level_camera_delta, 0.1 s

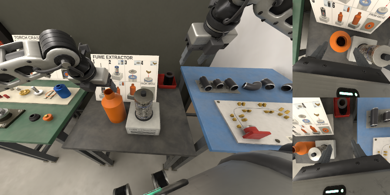R 168 168 346, -5 91 42, 99 0 12, 61. L -178 273 308, 3 91 42, 100 0 -8, 82. Base. Head -17 47. Camera 518, 0 73 69, 100 0 0

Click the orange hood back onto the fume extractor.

R499500500500500500500 L501509504 B500500500
